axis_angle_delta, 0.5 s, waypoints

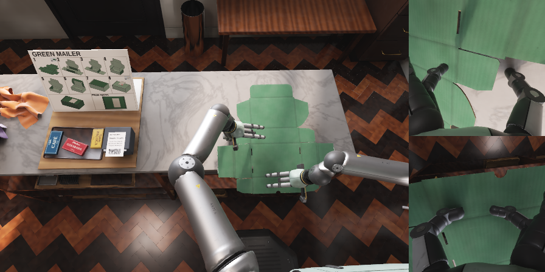R 442 -59 842, 14 17 -98, -1 99 17, 39, tips 0 -29 129, 23 102 129, 0 28 131, -23 102 129. L 644 139 894, 5 -45 -89, 4 89 -45, 99, tips 0 59 145, 23 -103 129, 0 -57 147, -23 -103 129. Base. Camera 200 338 1940, 40 -2 -92, -4 -100 1

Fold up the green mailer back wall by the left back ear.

right position: 0.0 0.0 -0.1; rotation: 0.92 0.27 0.28 0.1; gripper: 3.9; thumb: 0.0 0.0 0.0; index: 0.0 0.0 0.0; middle: 0.0 0.0 0.0; ring: 0.0 0.0 0.0
left position: 0.0 -2.1 0.1; rotation: -0.85 -0.27 0.45 0.1; gripper: 8.9; thumb: 0.0 -0.3 0.0; index: 0.0 0.1 0.0; middle: 0.0 0.3 0.0; ring: 0.0 0.1 0.0
base: 0.0 0.0 0.0
